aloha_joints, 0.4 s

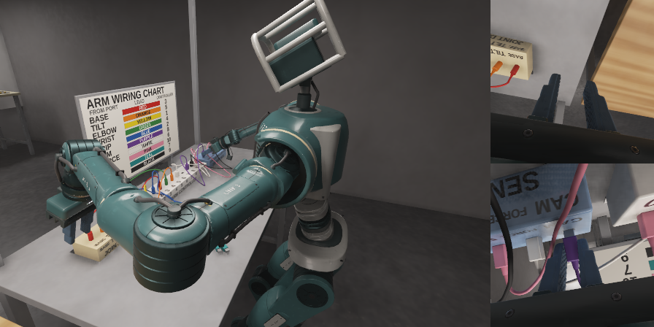R joints 74 74 -101 87 27 -13 67, 590 -474 78, 84 1 -54, -1 100 0, 15. L joints 120 83 -113 112 87 -78 29, 445 410 213, 34 0 -94, 0 100 0, 30. Torso joints 403. Base. Camera -64 753 598, 30 -87 -39, -94 -33 3
[2.092, 1.448, -1.967, 1.948, 1.511, -1.355, 0.503, 0.27, 1.292, 1.287, -1.765, 1.510, 0.467, -0.231, 1.169, 0.14, 0.403, 0.000, 0.000, 0.000]

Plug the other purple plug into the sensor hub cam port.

[2.090, 1.441, -1.968, 1.943, 1.512, -1.354, 0.505, 0.27, 1.213, 1.261, -1.707, 1.475, 0.395, -0.218, 1.227, 0.00, 0.403, 0.000, 0.000, 0.000]
